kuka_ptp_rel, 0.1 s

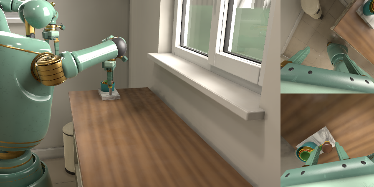R joints 119 5 -102 73 -105 100 79, 567 9 104, -1 0 -100, -70 -72 0, 51. L joints 20 134 15 129 164 -92 65, 366 303 246, 0 0 -100, 0 -100 0, 110. Torso joints 188. Base. Camera -349 -1294 541, 63 72 -30, 76 -65 3

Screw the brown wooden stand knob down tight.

; hold
